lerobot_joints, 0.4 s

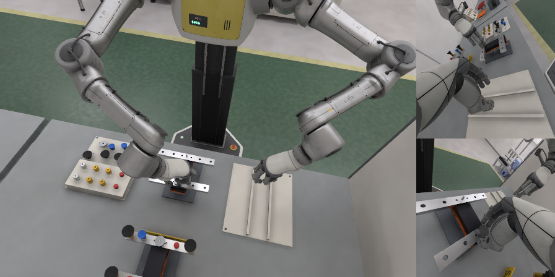R joints 66 29 -72 78 106 -65 -70, 607 1 104, 1 0 -100, -52 85 -1, 36, tips 14 25 134, 26 77 135, 7 77 135, -11 43 71. L joints 34 73 -53 116 86 -44 -27, 540 295 134, 0 0 -100, -37 93 0, 40, tips 14 -23 134, 26 -79 135, 7 -79 135, -11 -43 71. Torso joints 891. Base. Camera 968 138 860, -59 -8 -80, -20 98 5
{"right_j1.pos": 65.9, "right_j2.pos": 28.7, "right_j3.pos": -71.9, "right_j4.pos": 78.3, "right_j5.pos": 106.3, "right_j6.pos": -65.4, "right_j7.pos": -70.5, "right_grip.pos": 35, "right_thumb_x.pos": 14.3, "right_thumb_y.pos": 24.5, "right_thumb_z.pos": 133.9, "right_index_x.pos": 25.5, "right_index_y.pos": 76.6, "right_index_z.pos": 135.4, "right_middle_x.pos": 6.9, "right_middle_y.pos": 76.8, "right_middle_z.pos": 135.0, "right_ring_x.pos": -11.0, "right_ring_y.pos": 43.2, "right_ring_z.pos": 71.0, "left_j1.pos": 34.5, "left_j2.pos": 72.8, "left_j3.pos": -52.9, "left_j4.pos": 116.3, "left_j5.pos": 86.5, "left_j6.pos": -43.7, "left_j7.pos": -26.9, "left_grip.pos": 38, "left_thumb_x.pos": 14.0, "left_thumb_y.pos": -23.0, "left_thumb_z.pos": 134.0, "left_index_x.pos": 26.0, "left_index_y.pos": -78.7, "left_index_z.pos": 135.4, "left_middle_x.pos": 7.1, "left_middle_y.pos": -78.8, "left_middle_z.pos": 135.1, "left_ring_x.pos": -11.0, "left_ring_y.pos": -43.2, "left_ring_z.pos": 71.3, "t1.pos": 890.6, "forward.pos": 0.0, "left.pos": 0.0, "turn_left.pos": 0.0}

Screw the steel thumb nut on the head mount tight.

{"right_j1.pos": 69.3, "right_j2.pos": 19.7, "right_j3.pos": -70.7, "right_j4.pos": 63.4, "right_j5.pos": 109.7, "right_j6.pos": -85.3, "right_j7.pos": -97.5, "right_grip.pos": 35, "right_thumb_x.pos": 14.1, "right_thumb_y.pos": 24.7, "right_thumb_z.pos": 134.2, "right_index_x.pos": 25.5, "right_index_y.pos": 76.6, "right_index_z.pos": 135.5, "right_middle_x.pos": 7.4, "right_middle_y.pos": 77.3, "right_middle_z.pos": 135.1, "right_ring_x.pos": -11.0, "right_ring_y.pos": 43.2, "right_ring_z.pos": 70.3, "left_j1.pos": 34.5, "left_j2.pos": 72.8, "left_j3.pos": -52.9, "left_j4.pos": 116.6, "left_j5.pos": 86.1, "left_j6.pos": -43.7, "left_j7.pos": -26.5, "left_grip.pos": 38, "left_thumb_x.pos": 14.2, "left_thumb_y.pos": -23.0, "left_thumb_z.pos": 134.0, "left_index_x.pos": 26.0, "left_index_y.pos": -78.8, "left_index_z.pos": 135.4, "left_middle_x.pos": 7.1, "left_middle_y.pos": -78.8, "left_middle_z.pos": 135.1, "left_ring_x.pos": -11.0, "left_ring_y.pos": -43.2, "left_ring_z.pos": 71.4, "t1.pos": 890.6, "forward.pos": 0.0, "left.pos": 0.0, "turn_left.pos": 0.0}
